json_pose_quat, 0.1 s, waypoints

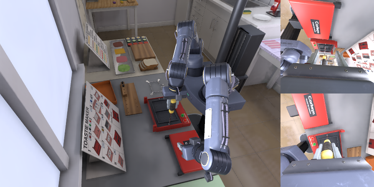R 379 266 1014, -1 1 -100, 99 -11 -1, 29. L 388 485 1006, 0 -71 -71, 100 1 0, 56. Base. Camera 662 840 1691, -14 -71 -69, -98 20 -1
{"right": {"position": [0.379, 0.266, 1.014], "rotation": [0.005, -0.744, -0.668, -0.001], "gripper": 0.029}, "left": {"position": [0.388, 0.485, 1.006], "rotation": [0.272, 0.651, 0.656, -0.270], "gripper": 0.056}, "base": [0.000, 0.000, 0.000]}

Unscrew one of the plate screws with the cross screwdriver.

{"right": {"position": [0.377, 0.266, 1.014], "rotation": [0.004, -0.717, -0.697, 0.000], "gripper": 0.000}, "left": {"rotation": [0.269, 0.656, 0.652, -0.269]}}
